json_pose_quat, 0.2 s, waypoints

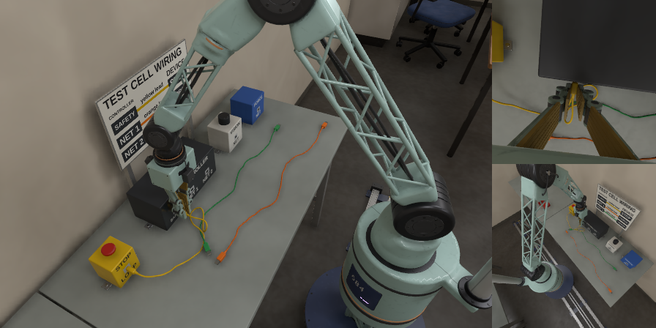R 517 -467 71, 0 0 -100, -86 -51 0, 13. Base. Camera 704 252 977, -37 -61 -70, -85 53 -2
{"arm": {"position": [0.517, -0.467, 0.071], "rotation": [0.000, 0.869, -0.495, -0.001], "gripper": 0.013}, "base": [0.000, 0.000, 0.000]}

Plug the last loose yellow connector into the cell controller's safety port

{"arm": {"position": [0.523, -0.477, 0.072], "rotation": [-0.002, 0.866, -0.499, 0.000], "gripper": 0.000}}
